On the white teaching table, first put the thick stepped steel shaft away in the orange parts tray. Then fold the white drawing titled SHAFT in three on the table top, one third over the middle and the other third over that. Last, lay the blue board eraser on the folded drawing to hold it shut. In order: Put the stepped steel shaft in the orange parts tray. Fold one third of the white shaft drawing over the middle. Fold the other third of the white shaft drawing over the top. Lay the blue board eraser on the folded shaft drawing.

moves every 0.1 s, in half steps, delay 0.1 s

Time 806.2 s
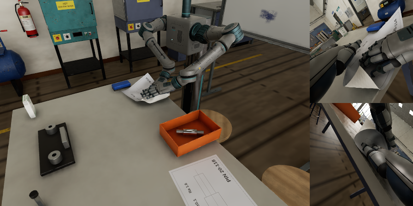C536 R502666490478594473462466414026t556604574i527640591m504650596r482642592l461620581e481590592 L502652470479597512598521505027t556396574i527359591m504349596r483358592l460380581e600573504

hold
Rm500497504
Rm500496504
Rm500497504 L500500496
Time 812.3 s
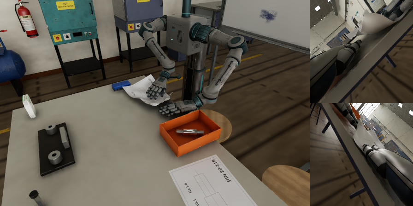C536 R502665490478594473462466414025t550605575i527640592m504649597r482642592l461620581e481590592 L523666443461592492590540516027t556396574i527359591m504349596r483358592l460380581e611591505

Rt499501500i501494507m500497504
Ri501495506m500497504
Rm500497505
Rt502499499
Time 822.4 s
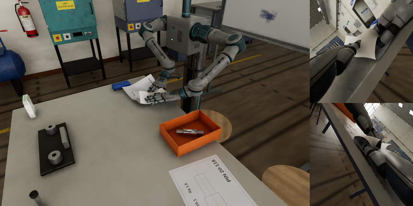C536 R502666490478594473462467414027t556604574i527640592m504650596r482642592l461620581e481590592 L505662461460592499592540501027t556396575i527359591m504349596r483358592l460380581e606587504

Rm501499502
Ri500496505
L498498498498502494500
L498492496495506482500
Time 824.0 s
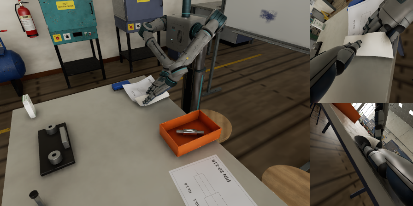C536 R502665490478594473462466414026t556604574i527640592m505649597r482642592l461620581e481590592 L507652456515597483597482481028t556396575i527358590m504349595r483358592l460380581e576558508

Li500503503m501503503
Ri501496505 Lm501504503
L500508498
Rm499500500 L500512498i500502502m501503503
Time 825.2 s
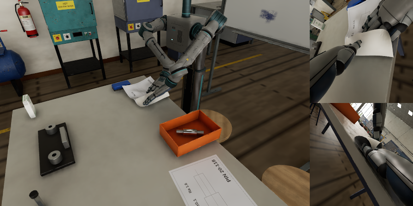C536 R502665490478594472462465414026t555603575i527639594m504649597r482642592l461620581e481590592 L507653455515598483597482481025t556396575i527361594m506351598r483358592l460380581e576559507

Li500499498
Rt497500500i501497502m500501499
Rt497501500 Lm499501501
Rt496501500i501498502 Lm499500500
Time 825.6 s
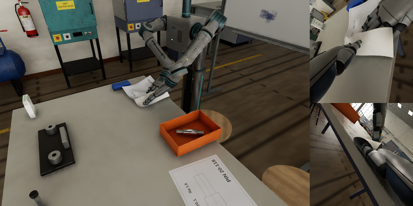C536 R502665490478594472462466414026t553603575i527639593m504649597r482642592l461620581e481590592 L507653455515597483597482481026t556396575i527360592m505351598r483358592l460380581e575559507

Rt498501500i501497503 Lm499500499
L500504500m499500499
Rt500500499i501498503 L500506500
R500500500i501497503 L500506500m499502501
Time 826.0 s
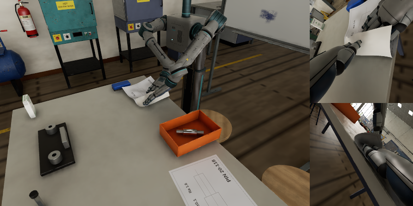C536 R502665490478594472462466414025t551605575i527639593m504650597r482642592l461620581e481590592 L507653455515597483597482481026t556396575i527360592m505350597r483358592l460380581e575559507

R500498500i501498503 L500506498
R498496498t502500500i501498502 L500506498
Rt504500500i500499502 Lm499503503
Rt504500500i500499501m501501499 Lm499503504
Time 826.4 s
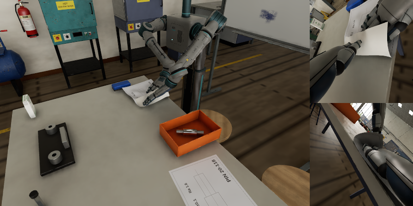C536 R502665490478594473462466414025t551604574i528639594m504649597r482642592l461620581e481590592 L507654455515598483597482481026t556396575i527360592m504350595r483358592l460380581e576559507

Rt502500500i500500501 Lt500500499
Rt501499500 Li500500501
Ri499500500 Lm500503504
Lm500503505
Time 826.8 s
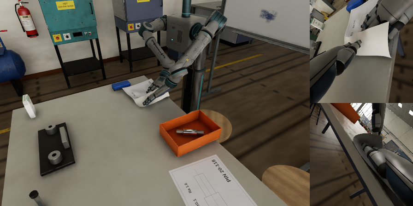C536 R502665490478594473462466414025t555604574i528639594m504650597r482642592l461620581e481590592 L507654455514598483597483481026t555396574i526360592m504350596r483358592l460380581e576559507

Ri499500499m501501498
R498502498i500501499 Li501500500m500504505
Rt500500501 Li501500499
Rm500501499
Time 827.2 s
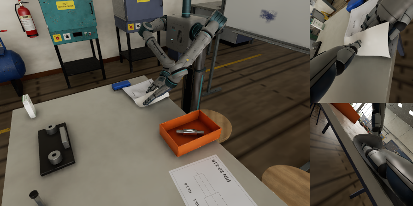C536 R502665490478594473462466414026t555604574i527639593m505650597r482642592l461620581e481590592 L507654455514598483597483481027t555396574i526360592m504350596r483358592l460380581e576559507

hold
Lt501500501m501504505
hold
Rt501500500
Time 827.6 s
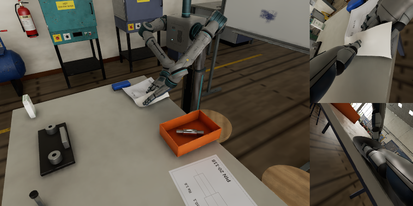C536 R502665490478594473462466414026t555604575i527640593m505650597r482642592l461620581e481590592 L507654455514598483597483481027t555396574i527359592m504350596r483358592l460380581e576559507

Lm501504504
Lm501504504
Rt501500500
Lm501505505
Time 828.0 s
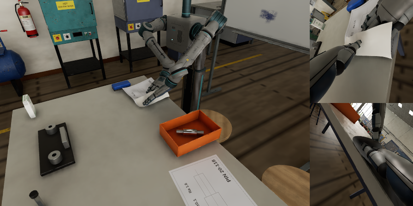C536 R502665490478594473462466414026t556604574i527640593m505650597r482642592l461620581e481590592 L507654455514598483597483481027t555396575i527359591m504350596r483358592l460380581e576559507

Rt502499500m499500500
Rt498501500
L500504500496502494500
Rt501500500 L500500498493502490500t500500499
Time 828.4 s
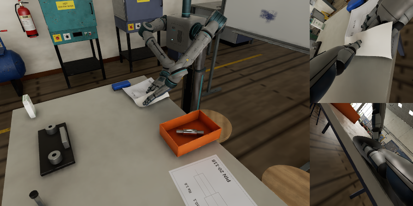C536 R502665490478594473462466414026t556604574i527640593m504649597r482642592l461620581e481590592 L507654455514598483597482481027t556396575i527359591m504350596r483358592l460380581e576559507

R500498500m500501499 L500500498491504488500
R502496504 L498502498491504488500m502505506
R503496510
R505498518m500501498 L502508500498502494500i499500500
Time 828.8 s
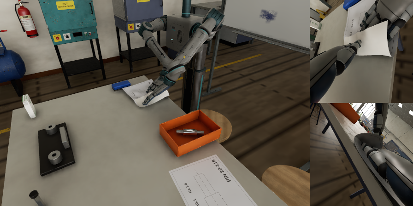C536 R502664491478594473462466414026t557604574i527640593m504650597r482642592l461620581e480589592 L507652455519595477595476480026t556396574i527359591m504350596r483358592l460380581e573556509

R509500524t499500500
R511500529m500500499 Lm502505506
R510500533m500500501 L502512500500498498500
R510500533 L502516502502498502500
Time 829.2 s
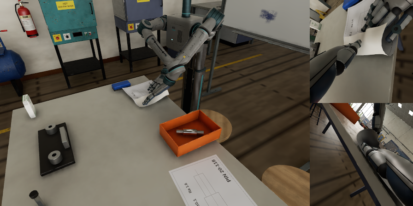C536 R504664497478594473462466414026t556604574i527640593m504650596r482642592l461620581e479586594 L507652455518595476595477480027t556396574i526359591m504350597r483358592l460380581e573556509

R510502533 L504522502504496508500
R510502531 L504526502503494516500m502505506
R510500531m500500499 L504528504503494518500
R512500533m500499500 L504528502505496520500
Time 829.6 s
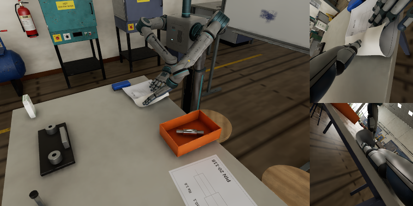C536 R507663504478594472462466414026t556604574i527640593m504650597r482642592l461620581e477583596 L507656455507598479598489483027t556396574i526359591m505350597r483358592l460380581e579559507

R510500533e492492508 L502530502505496520500t500500501
R510500533 L500528502505496520500
R512500535 L498528504507496522500
R512498533 L498526504507496522500
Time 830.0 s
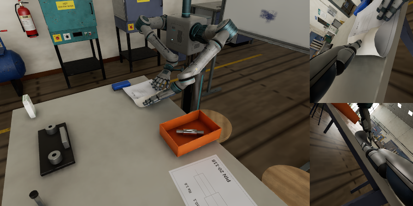C536 R509663512478594473462466414026t556604574i527640593m504649597r482642592l461620581e475580597 L506661456490598483599508486027t556396574i526359591m505350597r483358592l460380581e590569504

R510496531m500500501 L498524502505498520500m500505506
R510496531 L496522500503498518500
R509498524m500501500 L496518500503498516500i501500500
R505498516 L498516500503500512500m500504504
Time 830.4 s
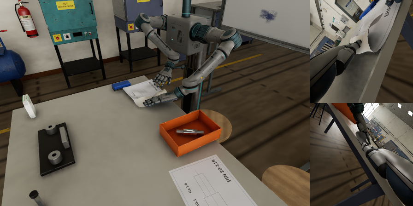C536 R512662519478594473462466414026t556604574i527640593m504649598r482642592l461620581e474577599 L505665457474596486596524488026t556396574i526359591m505351598r483358592l460380581e599580502

R502500508 L498512498502500508500
L500508496m500503503
R500500500
Li500501501
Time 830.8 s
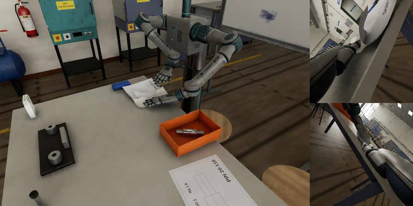C536 R512662521478594473462466414026t556604574i527640593m504650597r482642592l461620581e474576599 L504666457469594488595530488026t556396574i527359591m505352598r483358592l460380581e601585502

Lm500502502
Li500502501
Li500503502
L500504500t499500500m500502502
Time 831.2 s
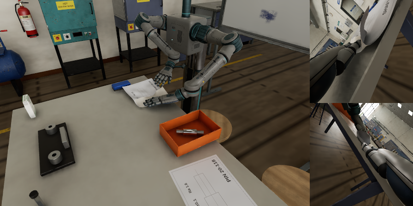C536 R512662521478594473462466414026t556604574i527640593m504650597r482642592l461620581e474576599 L504666457469594488595530488026t556396574i527359591m505352598r483358592l460380581e601585502

R507500510 L500506500i500503503m500501501
R519498525 L500508498i500504505
R518498533 L504508490m500501501
R508500532500498500500 L509508476
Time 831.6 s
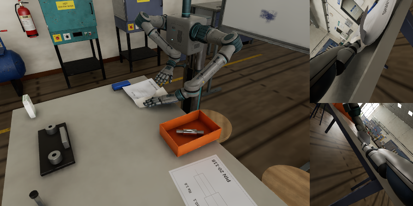C536 R515661524478594473462466414026t556604574i527640593m504650597r482642592l461620581e475574599 L504666457468594488595530488025t556396574i527360592m504351598r483358592l460380581e601585502

R492502530502496500500e483494515 L514508463
R483502525502496500500e479496519 L516508457i500503504
R479502523502496500500e479494521 L516508455m500500501
R477502521502496502500 L518508453t500500501
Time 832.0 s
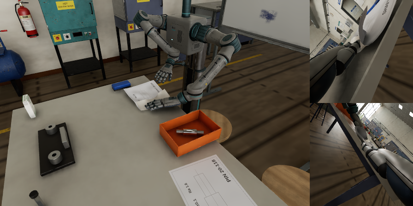C536 R513662531479594473465467413026t556604574i527640593m504650597r482642592l461620581e472573602 L507666450468594488594531488025t555396574i527360592m504351597r483358592l460380581e599586501

R473502517502496502500 L518508455i500503504
R469504512502496500500 L518508457t500501502
R460504500 L511508471m500501500
R451504485 L505506486t501502502i500504505
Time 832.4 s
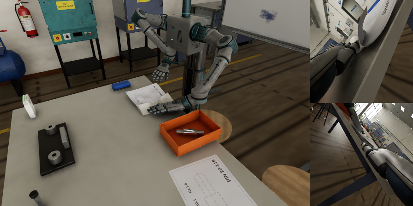C536 R507662534479594473468467411026t556604574i527640593m504650597r482642592l461620581e468571606 L511666441468594488594531488025t555395574i527359591m504350597r482358592l460380581e594588500

R449502475500500500500
R451504472 Lm500500499
R451504470e481514517
R453504472e483516515
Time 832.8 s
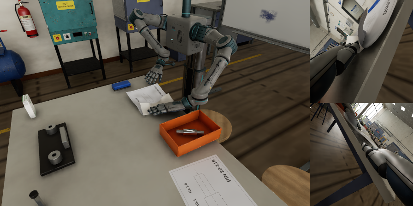C536 R496663529479594473468467411026t556604574i527640593m504650597r482642592l461620581e464572611 L511666440468594488594531488026t555396574i527360592m505350597r483358592l460380581e594588500

R467502480
R484500491 Lt502501502
hold
Li499504504
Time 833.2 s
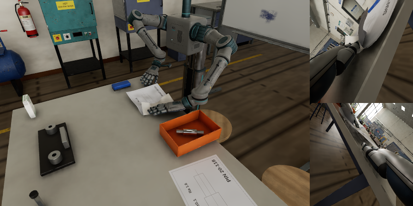C536 R490663526479594473468467411026t556604574i527640593m504650597r482642592l461620581e461574613 L511666440468594488594531488026t555396575i528360592m505350597r483358592l460380581e594588500

hold
hold
hold
R502502496 Li499503504
hold
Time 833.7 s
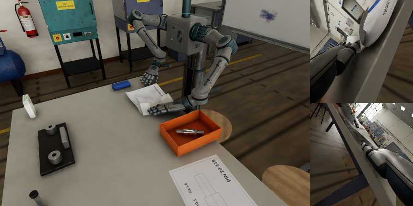C536 R490663526479594473468467411026t556604574i527640593m504650597r482642592l461620581e461574613 L511666440468594488594531488026t555396574i527360592m504350597r483358592l460380581e594588500

R500500498 Lt502501501
hold
hold
R487502479 Lt503502501
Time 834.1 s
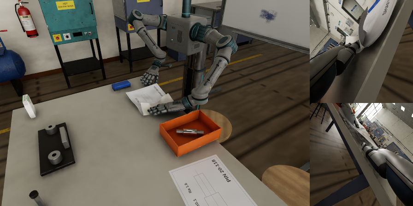C536 R490663526479594473468467411026t556604574i527640593m504650597r482642592l461620581e461574613 L511666440468594488594531488026t555396574i527360592m505350597r483358592l460380581e594588500

R474502461500502502500
R468502454500504502500
R468502454500504500500
R470500456e503518490
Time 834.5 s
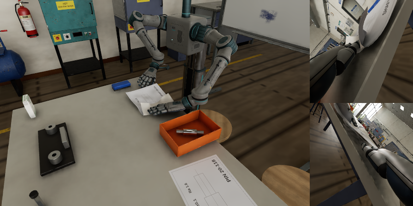C536 R485663518477594473466467412026t556604574i527640593m504650597r482642592l461620581e462575611 L511666440468594488594531488026t555396574i527360592m505350597r483358592l460380581e594588500

R472500459500502500500e503518490
R474502463e502516492
R476500465
R482492469498500500500
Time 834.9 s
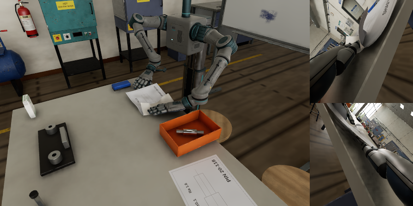C536 R479663509477594474465467412026t556604574i527640593m504650597r482642592l461620581e463579609 L511666440468594488594531488026t555396574i527360592m505350597r483358592l460380581e594588500

R487482471496500500500
R495472476496500498500
R501464478494500498500 L500508498
R501466478494500498500 L494508502
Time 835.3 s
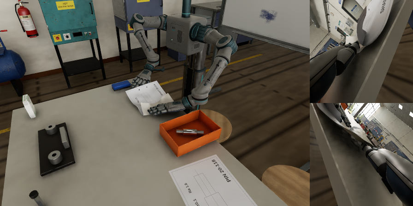C536 R477658503478593472465466413026t556604574i527640593m504650597r482642592l461620581e464579608 L511666440468594488594531488026t555396574i527360592m505350597r483358592l460380581e594588500

R499472478494500496500 L488508505
R497476476494500496500 L484508507i499504504
R497478476494500498500 L484508507
R501482476 L484508507t504502501
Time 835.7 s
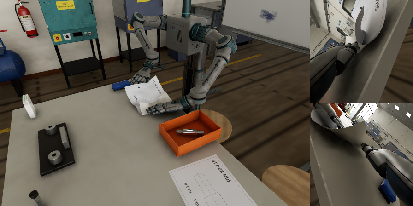C536 R478652498481593468464463415026t555604574i527640593m504650597r482642592l461620581e465577607 L508666442468594488594531489026t555396574i527360592m505350597r483358592l460380581e593588500

R503484474 L482510507
R504488470500500500500 L482510509
R504490470i500500499 L484510509i499503503
R506496470 L484508507
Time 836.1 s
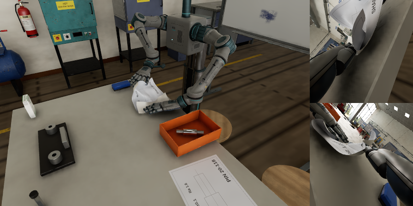C536 R478648493481592467464462415026t555604574i526640592m504650597r482642592l461620581e467577605 L505666443468594488594531489026t555396574i526360592m504350597r483358592l460380581e592588500

R503500472e511518485 L484508507i500503503
R503504482e506514490
Ri503499501 L494510502i500502504
Ri504498501
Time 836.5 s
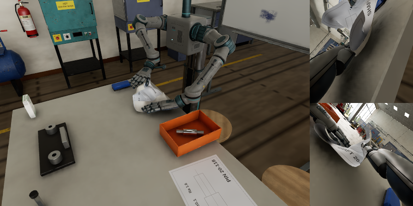C536 R479647488481592466463461415027t555604574i524642590m504650597r482642592l461620581e470579602 L503666445467594488594531488026t555396575i526361593m505350596r483358592l460380581e591588500

Ri505498502 Li500502503m499501500
Ri505497502
Ri505497503 Lt504502500i500502502
hold
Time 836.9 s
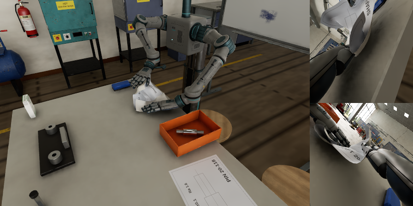C536 R479647488481592466463461416027t555604574i526641590m504650597r482642592l461620581e470579602 L502666445467594488594531488026t555396575i527360593m504350596r483358592l460380581e590588500

Ri504497504 Lm500500501
Li499502502
Ri504496505 Li499502501
hold
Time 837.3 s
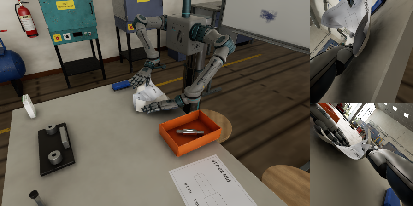C536 R479647488481592466463461416027t555604574i526641591m504650597r482642592l461620581e470579602 L502666445467594488594531488026t555396574i527360593m504350597r483358592l460380581e590588500

hold
Ri504496504
R502506500 Li500502503m500501501
R495510512i504497504 Li500503503
R487512527i504497505 Li500502503
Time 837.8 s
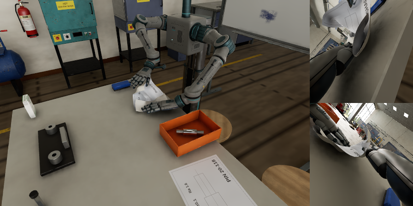C536 R479647488481592466463461416026t555604574i527640592m504650597r482642592l461620581e470579602 L502666445468594488594531488026t556396574i526360592m504350596r483358592l460380581e590588500

R480516535504498500500i503497504 Li500501502m500502502
R478518537 Li500502503
R478518535i501499500 Lt503503501i500502502
R478520533i498501499
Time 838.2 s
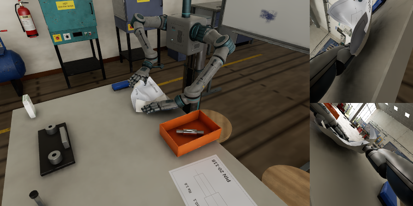C536 R476650495481592466464462415025t556604574i530637596m504650597r482642592l461620581e465578607 L502666445468594488594531488026t556396574i526360592m504350597r483358592l460380581e590588500

R480520531504500500500i497502498 Lt502502501
R483520529504500502500t499500501i497502498 Lt500501502
R483518527506500504500i498502498e485502519 Lt497500502i501502503m501500500
R485518523508500502500i499502498e489502513
